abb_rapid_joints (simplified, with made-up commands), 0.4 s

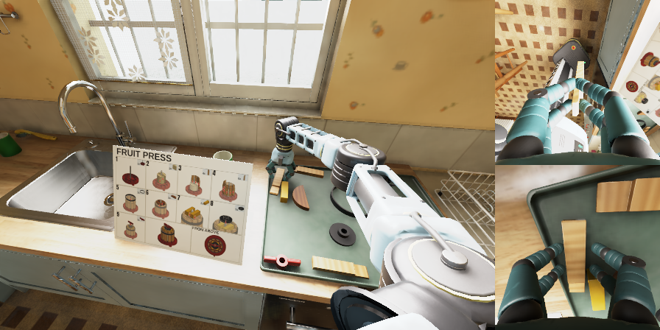R joints 72 50 -78 41 -96 80 -45, 554 -498 944, 0 1 -100, -80 -60 -1, 38, tips 19 -27 131, 19 27 131, -19 27 131, -19 -28 131. L joints 137 66 -106 124 -48 100 22, 314 208 1236, -15 -14 -98, 78 -62 -4, 0, tips 19 2 130, 19 -7 130, -19 -12 131, -19 7 130. Torso joints 792. Base. Head -34 40. Camera 125 -48 1502, 64 -43 -64, -56 -83 0
T_ROB_R: MoveAbsJ [71.5,49.5,-77.8,41.5,-95.9,79.7,-45.5], v10, fine, tool0;
T_ROB_R: g_MoveTo 38.3;
T_ROB_R: Set_thumb [18.6,-27.1,131.0];
T_ROB_R: Set_index [18.6,27.4,130.6];
T_ROB_R: Set_middle [-18.6,26.8,130.7];
T_ROB_R: Set_ring [-18.6,-27.7,130.8];
T_ROB_L: MoveAbsJ [136.9,66.2,-106.1,123.8,-47.8,99.8,22.3], v10, fine, tool0;
T_ROB_L: g_MoveTo 0.0;
T_ROB_L: Set_thumb [19.0,2.2,129.6];
T_ROB_L: Set_index [18.6,-7.2,130.4];
T_ROB_L: Set_middle [-18.6,-12.3,130.5];
T_ROB_L: Set_ring [-18.6,7.2,130.4];
Set_torso [792.0];
Set_base [0.0,0.0,0.0];
Set_head [-33.7,39.7];

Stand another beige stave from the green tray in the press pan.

T_ROB_R: MoveAbsJ [70.3,48.9,-77.8,40.3,-95.7,78.2,-46.1], v30, fine, tool0;
T_ROB_R: g_MoveTo 38.4;
T_ROB_R: Set_thumb [18.6,-27.3,131.0];
T_ROB_R: Set_index [18.6,27.5,130.6];
T_ROB_R: Set_middle [-18.6,26.5,130.5];
T_ROB_R: Set_ring [-18.6,-27.4,130.8];
T_ROB_L: Set_thumb [18.8,-19.0,115.1];
T_ROB_L: Set_index [18.6,25.0,107.0];
T_ROB_L: Set_middle [-18.6,22.0,107.8];
T_ROB_L: Set_ring [-18.6,-25.5,106.4];
